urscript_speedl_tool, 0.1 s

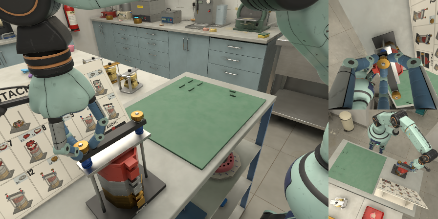R -168 252 285, 0 100 0, 2 0 100, 22, tips 0 -19 146, 18 8 146, -16 10 146. Base. Camera 476, -3 53 84, 100 5 0

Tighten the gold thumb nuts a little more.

speedl(in_tool([0.000, 0.000, 0.000, 0.00, 0.00, 0.26]), a=5)
rq_move(242)
set_thumb([0.000, 0.000, 0.000])
set_index([-0.009, 0.019, 0.000])
set_middle([-0.005, -0.019, 0.000])
set_base([0.000, 0.000, 0.00])
